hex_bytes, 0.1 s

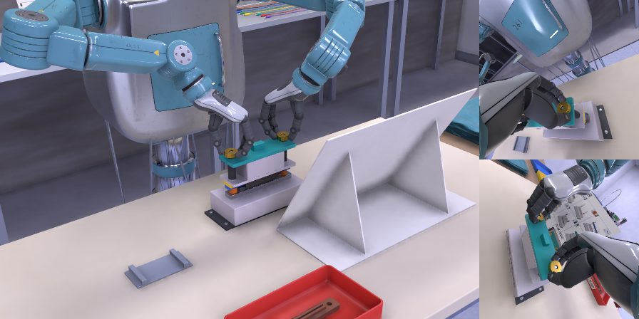R -36 552 1166, -1 100 0, 96 1 -27, 22, tips 15 27 124, 25 64 126, 7 66 125. L 78 552 1246, -1 100 0, 89 1 -46, 23, tips 15 -26 124, 23 -64 125, 6 -63 126. Base. Camera 713, -1 44 90, 100 3 0

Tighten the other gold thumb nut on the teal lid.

8008008007F580BAA5EB68008008008008008008008008007FE8048017F9802A97EC4800800800800800800800800800800800800
